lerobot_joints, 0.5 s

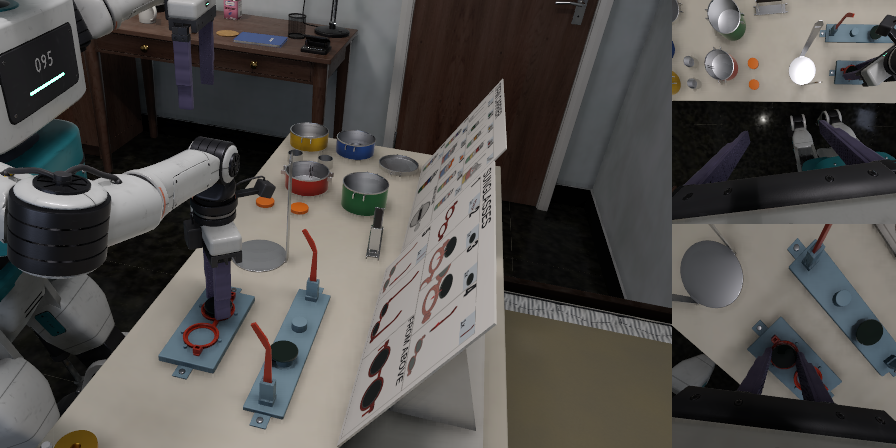R joints 87 25 -101 104 -96 79 -129, 409 -67 32, 0 0 -100, 48 -88 0, 44. L joints 112 54 -75 125 120 -108 77, 309 210 292, 0 0 -100, 0 -100 0, 128. Torso joints 327. Camera 611 -797 659, -2 85 -53, 99 7 8
{"right_j1.pos": 86.6, "right_j2.pos": 24.8, "right_j3.pos": -100.9, "right_j4.pos": 103.9, "right_j5.pos": -96.0, "right_j6.pos": 78.8, "right_j7.pos": -129.0, "right_grip.pos": 35, "left_j1.pos": 111.9, "left_j2.pos": 54.5, "left_j3.pos": -75.4, "left_j4.pos": 125.1, "left_j5.pos": 120.4, "left_j6.pos": -107.9, "left_j7.pos": 77.2, "left_grip.pos": 100, "t1.pos": 327.3}

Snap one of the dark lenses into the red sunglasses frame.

{"right_j1.pos": 86.3, "right_j2.pos": 24.6, "right_j3.pos": -101.1, "right_j4.pos": 103.8, "right_j5.pos": -96.4, "right_j6.pos": 78.5, "right_j7.pos": -128.9, "right_grip.pos": 46, "left_j1.pos": 111.9, "left_j2.pos": 54.5, "left_j3.pos": -75.4, "left_j4.pos": 125.1, "left_j5.pos": 120.3, "left_j6.pos": -107.9, "left_j7.pos": 77.2, "left_grip.pos": 100, "t1.pos": 327.3}
